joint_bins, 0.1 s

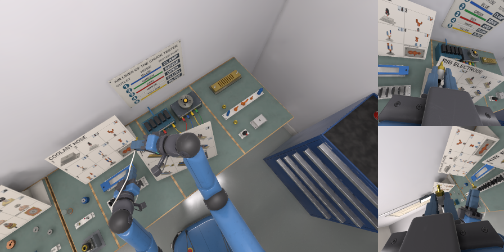R joints -4 66 84 44 -98 67, 724 -13 532, 49 73 -48, -28 -39 -88, 16. L joints -9 37 112 7 -95 16, 691 92 350, 77 -25 -58, -9 -95 29, 16. Torso joints 652. Base. Camera 497 -146 1157, 31 -11 -94, -45 -89 -5

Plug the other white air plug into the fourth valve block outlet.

128 128 129 128 128 128 1 128 128 128 128 128 128 1 128 137 106 129
